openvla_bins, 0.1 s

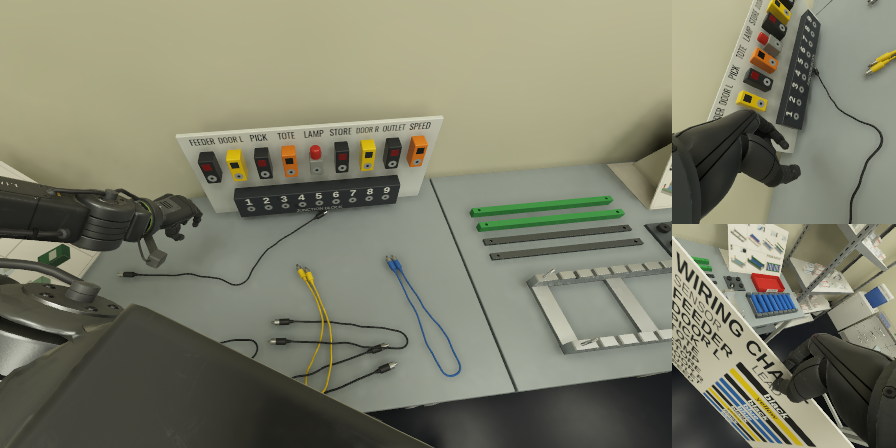R 760 263 131, -16 65 74, 80 -35 48, 0, tips 12 34 104, 17 44 105, 3 43 104, -11 40 102, -23 41 92. L -306 12 613, -23 44 87, -53 69 -49, 14, tips 12 -21 105, 13 -58 105, 6 -37 62, -8 -34 56, -18 -33 50. Base. Head 23 54. Camera 1533, 0 -58 -81

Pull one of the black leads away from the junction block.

128 128 128 128 128 128 0 128 128 128 128 128 128 128 128 128 128 128 128 128 128 128 140 126 137 134 135 146 44 128 128 128 128 128 128 128 128 128 128 128 128 128 128 128 128 128 128 128 128
